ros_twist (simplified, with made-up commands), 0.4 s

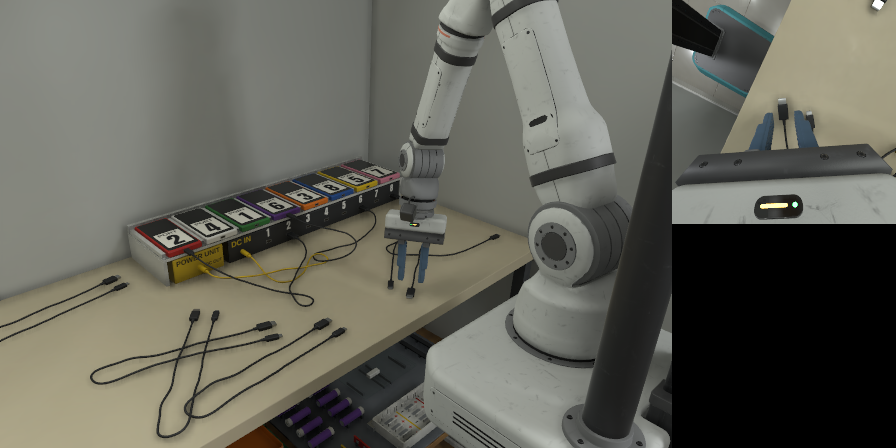R 379 -18 43, -10 15 -98, 82 58 0, 28. Base. Camera -250 708 600, 69 -58 -43, -65 -76 0

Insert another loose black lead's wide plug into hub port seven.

twist: {linear: {x: 0.000, y: -0.002, z: -0.008}, angular: {x: 0.00, y: 0.00, z: 0.00}}
gripper: {position: 0.028}
cmd_vel: {linear: {x: 0.000, y: 0.000}, angular: {z: 0.000}}
